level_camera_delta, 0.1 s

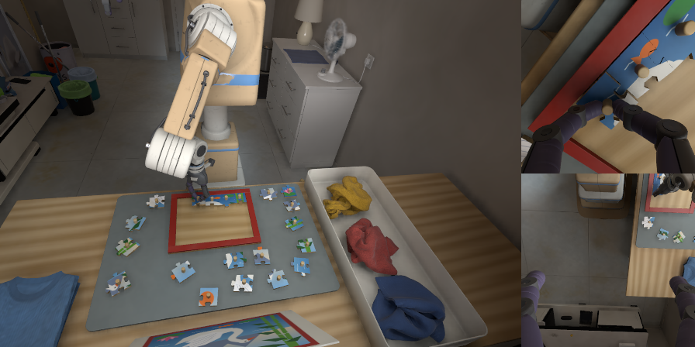R -390 189 858, 0 100 0, 19 0 -98, 126, tips 0 -74 146, 0 74 147. L -158 754 664, 0 100 0, 83 0 -55, 7, tips 0 11 146, 0 -12 146. Base. Camera 805, 7 68 73, 100 -10 0

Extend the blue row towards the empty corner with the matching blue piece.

R500500500500500500500 L500501500500500500493t500492496i500513494 B500500500
